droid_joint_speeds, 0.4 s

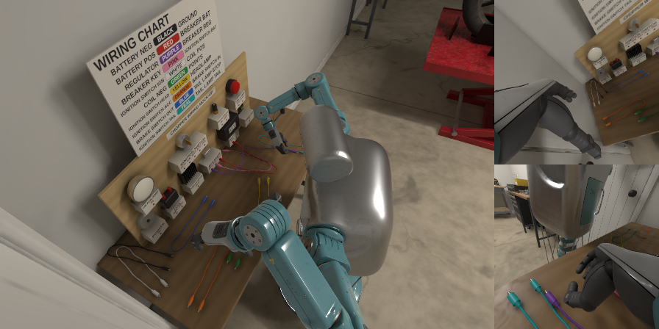R joints 110 77 -125 103 -50 89 105, 275 -370 856, -56 -12 -82, -20 98 0, 11, tips 17 28 107, 17 65 108, 6 43 74. L joints 33 124 32 107 125 -92 32, 329 341 1283, 0 0 -100, -100 0 0, 96, tips 15 12 123, 21 -106 124, 4 -106 125. Torso joints 234. Base. Camera 171 576 1927, 20 -59 -78, -97 -25 -6

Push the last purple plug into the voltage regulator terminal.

[-0.09, 0.34, -0.01, -0.13, 0.07, -0.17, 0.06, 0.89, 0.000, 0.000, 0.000, 0.000, 0.000, 0.000, 0.000, 0.000, 0.000, 0.00, 0.00, 0.00, 0.00, 0.00, 0.00, 0.00, 0.00, 0.000, 0.000, 0.000, 0.000, 0.000, 0.000, 0.000, 0.000, 0.000, 0.000, 0.000, 0.000, 0.000]
